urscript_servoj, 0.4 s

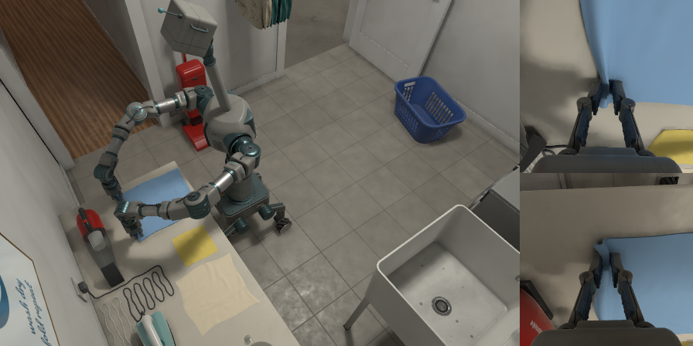R joints 113 5 -123 55 -60 73 -50, 647 -52 777, -2 0 -100, -100 -3 2, 13. L joints 108 26 -109 69 102 -77 -48, 642 185 777, 0 0 -100, -100 -3 0, 18. Torso joints 204. Base. Camera 596 1156 2310, -32 -51 -80, -85 53 0
servoj([1.9675, 0.0876, -2.1459, 0.9579, -1.0534, 1.2657, -0.8759]) # right
rq_move(219) # right
servoj([1.8929, 0.4618, -1.9084, 1.1956, 1.7815, -1.3511, -0.8456]) # left
rq_move(207) # left
set_torso([0.204])
set_base([0.000, 0.000, 0.0000])

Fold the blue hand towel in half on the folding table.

servoj([1.9821, 0.1079, -2.1507, 1.0195, -1.0634, 1.2441, -0.8428]) # right
rq_move(240) # right
servoj([1.8979, 0.4854, -1.9127, 1.2514, 1.7642, -1.3395, -0.8111]) # left
rq_move(240) # left
